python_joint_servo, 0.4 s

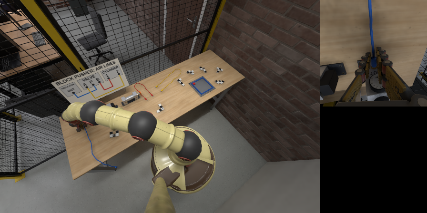R joints -38 62 23 48 0 34 42, 679 518 57, 18 15 -97, 6 99 16, 13. Torso joints 412. Base. Camera 31 163 1034, 39 -28 -88, -57 -82 1
arm.servo_j([-0.670, 1.079, 0.397, 0.831, 0.008, 0.591, 0.737])
arm.gripper.move(0.013)
torso.move(0.412)
base.move(0.000, 0.000, 0.000)

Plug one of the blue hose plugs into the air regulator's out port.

arm.servo_j([-0.662, 1.102, 0.381, 0.805, 0.003, 0.599, 0.736])
arm.gripper.move(0.006)
